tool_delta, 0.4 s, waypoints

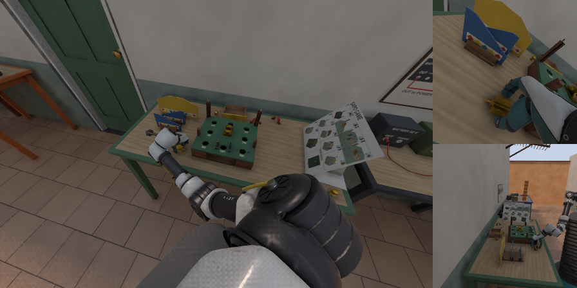R -194 635 543, -8 100 5, 27 -3 96, 52, tips 15 13 124, 24 80 125, 6 80 125, -10 41 65, -22 40 58. Base. Head -46 46. Camera 665, 3 74 67, 100 -4 0

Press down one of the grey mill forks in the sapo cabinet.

R503500419500499500499t500500500i500500500m500500500r500500501l501499502 B500500500
